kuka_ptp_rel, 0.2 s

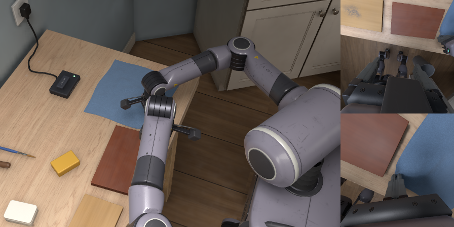R joints 86 40 -89 90 -93 88 8, 491 -219 13, 0 0 -100, 67 -75 0, 2. L joints 112 6 -88 83 -69 97 -102, 403 -11 190, 0 0 -100, 0 -100 0, 94. Torso joints 345. Camera 217 584 1215, 16 -58 -80, -94 -34 6

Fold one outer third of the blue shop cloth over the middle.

R: PTP_REL {A1 0.10, A2 0.15, A3 0.05, A4 0.36, A5 0.06, A6 0.12, A7 0.21}
R: GRIP(5.2)
L: PTP_REL {A1 0.02, A2 0.01, A3 0.01, A4 0.05, A5 0.01, A6 0.00, A7 0.04}
